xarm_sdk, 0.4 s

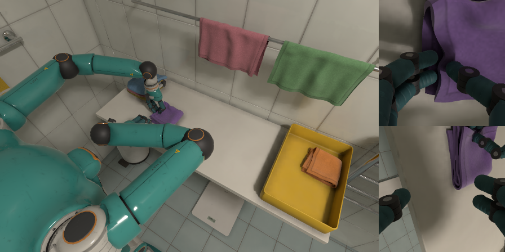R 403 18 956, 66 10 -75, 75 -5 65, 66, tips 0 -42 146, 12 41 147, -12 41 147. L 562 85 894, 0 -3 -100, -3 -100 3, 8, tips 0 13 145, 12 -12 147, -12 -12 147. Base. Camera 101 -459 1667, 48 37 -79, 58 -81 -2
right.set_servo_cartesian([403.2, 18.5, 955.9, 138.8, -6.5, 91.7])
right.set_gripper_position(443)
right.move_thumb(0.0, -41.9, 145.6)
right.move_index(11.5, 41.0, 147.0)
right.move_middle(-11.5, 40.8, 146.5)
left.set_servo_cartesian([561.8, 84.7, 894.3, 178.5, -0.3, -1.6])
left.set_gripper_position(54)
left.move_thumb(0.0, 12.8, 145.0)
left.move_index(11.5, -12.3, 146.5)
left.move_middle(-11.5, -12.4, 146.5)
base.move(0.0, 0.0, 0.0)

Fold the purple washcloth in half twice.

right.set_servo_cartesian([403.2, 18.5, 956.0, 138.8, -6.5, 91.7])
right.set_gripper_position(448)
right.move_thumb(0.0, -42.2, 145.6)
right.move_index(11.5, 40.7, 147.0)
right.move_middle(-11.5, 40.4, 146.6)
left.set_servo_cartesian([562.5, 93.1, 896.4, 178.5, -0.3, -1.6])
left.set_gripper_position(161)
left.move_thumb(0.0, 21.6, 145.2)
left.move_index(11.5, -20.1, 146.2)
left.move_middle(-11.5, -20.0, 146.6)
base.move(0.1, 0.0, 0.0)
